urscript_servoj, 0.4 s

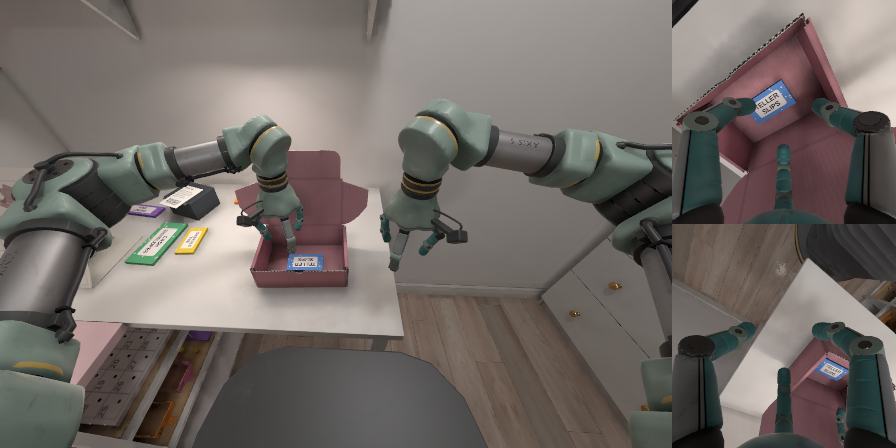R joints 101 32 -85 113 -118 119 128, 434 -121 160, 0 0 -100, -6 100 0, 72, tips 0 -45 147, 38 23 147, -38 22 147. L joints 95 33 -87 99 -124 117 117, 506 147 118, 0 0 -100, 1 100 0, 73, tips 0 44 146, 38 -22 146, -39 -23 146. Torso joints 255. Base. Camera 110 2 518, 74 3 -67, 5 -100 0
servoj([1.7589, 0.5646, -1.4903, 1.9680, -2.0586, 2.0692, 2.2303]) # right
rq_move(125) # right
set_thumb([0.000, -0.045, 0.147]) # right
set_index([0.038, 0.023, 0.147]) # right
set_middle([-0.038, 0.022, 0.147]) # right
servoj([1.6540, 0.5774, -1.5117, 1.7294, -2.1703, 2.0337, 2.0365]) # left
rq_move(124) # left
set_thumb([0.000, 0.044, 0.146]) # left
set_index([0.038, -0.022, 0.146]) # left
set_middle([-0.039, -0.023, 0.146]) # left
set_torso([0.255])
set_base([0.000, 0.000, 0.0000])

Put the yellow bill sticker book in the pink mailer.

servoj([1.7587, 0.5650, -1.4906, 1.9672, -2.0586, 2.0690, 2.2293]) # right
set_thumb([0.000, -0.044, 0.147]) # right
servoj([1.7549, 0.8874, -1.6289, 1.8078, -2.0998, 1.9871, 1.3673]) # left
rq_move(125) # left
set_middle([-0.038, -0.023, 0.146]) # left
set_base([0.000, 0.000, -0.0001])
